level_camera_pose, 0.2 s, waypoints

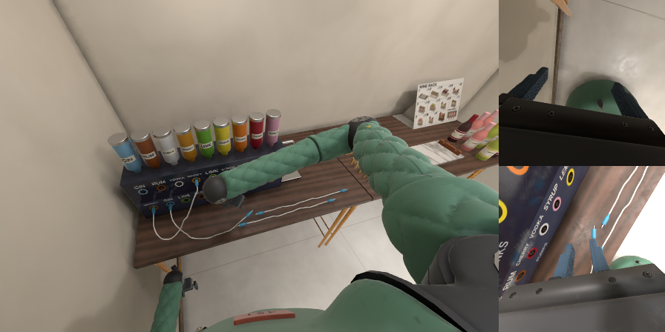R -47 665 443, 26 87 41, 84 0 -54, 27. L -339 1189 217, 0 100 0, 96 0 28, 110. Base. Camera 1618, 0 72 69, 100 0 0
R488666361526587541584500446027 L415797304500600500596500528110 B500500500

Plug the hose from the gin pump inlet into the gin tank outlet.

R493675362531587539579500439027
